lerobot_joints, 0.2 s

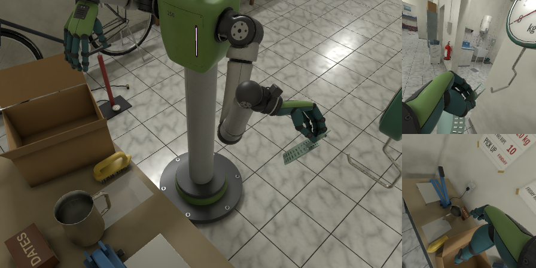R joints 113 22 -71 95 82 -95 56, 511 0 540, 0 0 -100, 95 30 0, 96, tips 15 -12 123, 21 106 124, 4 106 125, -13 107 122, -28 104 102. L joints 34 13 29 124 -79 -103 78, 298 606 403, 20 78 -59, 92 -36 -16, 13, tips 14 -32 124, 20 -61 126, 3 -60 126, -12 -56 121, -27 -57 110. Camera 968 694 1081, -54 -39 -75, -58 81 0
{"right_j1.pos": 112.6, "right_j2.pos": 22.0, "right_j3.pos": -71.2, "right_j4.pos": 94.5, "right_j5.pos": 82.3, "right_j6.pos": -94.7, "right_j7.pos": 55.8, "right_grip.pos": 100, "right_thumb_x.pos": 14.9, "right_thumb_y.pos": -11.9, "right_thumb_z.pos": 123.1, "right_index_x.pos": 21.1, "right_index_y.pos": 105.6, "right_index_z.pos": 124.2, "right_middle_x.pos": 3.9, "right_middle_y.pos": 106.2, "right_middle_z.pos": 125.3, "right_ring_x.pos": -12.6, "right_ring_y.pos": 106.7, "right_ring_z.pos": 121.6, "right_little_x.pos": -28.2, "right_little_y.pos": 104.3, "right_little_z.pos": 102.2, "left_j1.pos": 33.9, "left_j2.pos": 12.7, "left_j3.pos": 29.2, "left_j4.pos": 124.5, "left_j5.pos": -79.2, "left_j6.pos": -102.6, "left_j7.pos": 78.4, "left_grip.pos": 14, "left_thumb_x.pos": 13.9, "left_thumb_y.pos": -31.9, "left_thumb_z.pos": 123.9, "left_index_x.pos": 19.5, "left_index_y.pos": -60.5, "left_index_z.pos": 125.8, "left_middle_x.pos": 3.0, "left_middle_y.pos": -59.9, "left_middle_z.pos": 125.5, "left_ring_x.pos": -12.2, "left_ring_y.pos": -55.7, "left_ring_z.pos": 121.5, "left_little_x.pos": -27.1, "left_little_y.pos": -56.5, "left_little_z.pos": 109.7}

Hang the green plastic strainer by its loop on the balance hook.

{"right_j1.pos": 112.6, "right_j2.pos": 21.9, "right_j3.pos": -71.2, "right_j4.pos": 94.5, "right_j5.pos": 82.3, "right_j6.pos": -94.7, "right_j7.pos": 55.8, "right_grip.pos": 100, "right_thumb_x.pos": 14.9, "right_thumb_y.pos": -11.9, "right_thumb_z.pos": 123.1, "right_index_x.pos": 21.1, "right_index_y.pos": 105.6, "right_index_z.pos": 124.3, "right_middle_x.pos": 3.9, "right_middle_y.pos": 106.2, "right_middle_z.pos": 125.3, "right_ring_x.pos": -12.6, "right_ring_y.pos": 106.7, "right_ring_z.pos": 121.6, "right_little_x.pos": -28.2, "right_little_y.pos": 104.3, "right_little_z.pos": 102.2, "left_j1.pos": 35.6, "left_j2.pos": 12.6, "left_j3.pos": 32.9, "left_j4.pos": 121.7, "left_j5.pos": -78.9, "left_j6.pos": -99.2, "left_j7.pos": 80.2, "left_grip.pos": 0, "left_thumb_x.pos": 15.9, "left_thumb_y.pos": -68.9, "left_thumb_z.pos": 105.9, "left_index_x.pos": 19.9, "left_index_y.pos": -32.9, "left_index_z.pos": 112.9, "left_middle_x.pos": 5.0, "left_middle_y.pos": -45.9, "left_middle_z.pos": 117.5, "left_ring_x.pos": -12.2, "left_ring_y.pos": -52.7, "left_ring_z.pos": 120.5, "left_little_x.pos": -27.1, "left_little_y.pos": -56.5, "left_little_z.pos": 109.7}
